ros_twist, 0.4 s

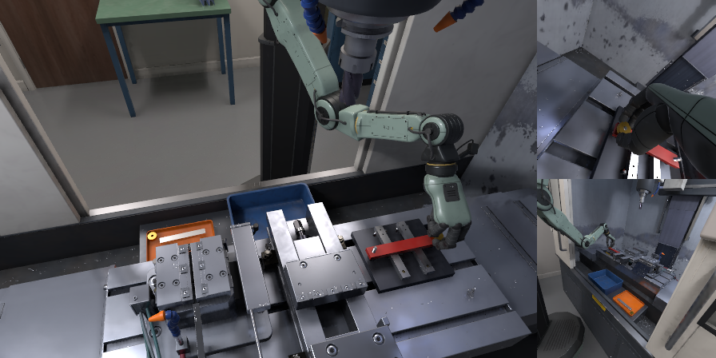R 496 616 1019, 0 0 -100, 85 52 0, 20, tips 19 36 149, 31 75 150, 7 76 150, -13 52 68. Base. Camera 1119 414 1730, -64 -26 -73, -39 92 2

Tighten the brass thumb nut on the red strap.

twist: {linear: {x: -0.001, y: 0.000, z: 0.000}, angular: {x: -0.01, y: -0.01, z: -0.73}}
gripper: {position: 0.005}
thumb: {thumb_x: 0.000, thumb_y: 0.000, thumb_z: 0.000}
index: {index_x: 0.000, index_y: 0.000, index_z: 0.000}
middle: {middle_x: 0.000, middle_y: 0.000, middle_z: 0.000}
ring: {ring_x: 0.000, ring_y: 0.000, ring_z: 0.000}
cmd_vel: {linear: {x: 0.000, y: 0.000}, angular: {z: 0.000}}
